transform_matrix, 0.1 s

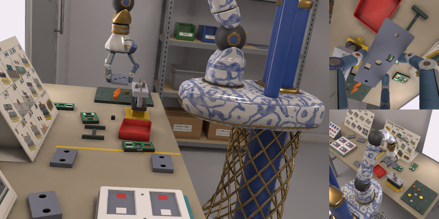R 462 37 156, 1 1 -100, 100 -8 1, 63, tips 0 -46 147, 29 21 146, -30 21 146. Base. Camera 570 1261 426, -22 -93 -29, -97 20 12
matrix: 0.079 0.997 0.008 0.462 0.997 -0.079 0.005 0.037 0.006 0.008 -1.000 0.156; gripper: 0.063; thumb: 0.000 -0.046 0.147; index: 0.029 0.021 0.146; middle: -0.030 0.021 0.146
base: 0.000 0.000 0.000

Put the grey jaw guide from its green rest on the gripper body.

matrix: 0.079 0.997 -0.004 0.430 0.997 -0.079 0.007 -0.004 0.007 -0.005 -1.000 0.154; gripper: 0.048; thumb: 0.000 -0.032 0.144; index: 0.023 0.014 0.144; middle: -0.024 0.014 0.144
